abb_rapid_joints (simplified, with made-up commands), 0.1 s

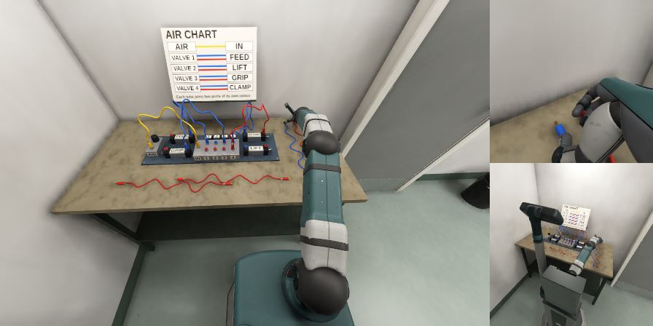R joints 10 60 53 17 54, 883 -102 885, 46 41 -78, 65 -76 -2, 18, tips 17 24 107, 17 70 108, 6 44 75. Torso joints 524. Base. Head 0 49. Camera 18 172 1473, 66 0 -75, -1 -100 0
MoveAbsJ [9.6,59.9,53.0,16.6,53.7], v10, fine, tool0;
g_MoveTo 18.0;
Set_thumb [17.1,24.0,106.6];
Set_index [16.9,70.1,107.6];
Set_middle [5.8,43.9,74.8];
Set_torso [523.9];
Set_base [0.0,0.0,0.0];
Set_head [-0.4,48.6];

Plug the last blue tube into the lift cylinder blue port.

MoveAbsJ [9.3,63.5,49.2,17.4,53.1], v200, fine, tool0;
Set_thumb [17.0,24.5,106.6];
Set_index [16.5,70.1,107.6];
Set_middle [5.7,43.9,74.7];
Set_head [-0.5,48.6];
